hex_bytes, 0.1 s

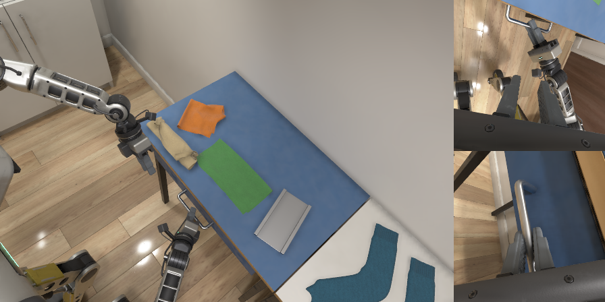R -8 1090 398, 16 41 90, 38 -87 32, 12. L -142 846 442, 34 87 -37, 61 -50 -62, 26. Base. Camera 1789, 9 85 52, 99 -11 0

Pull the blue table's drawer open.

8077F87F8800800800F28800800800800800800C46800800800
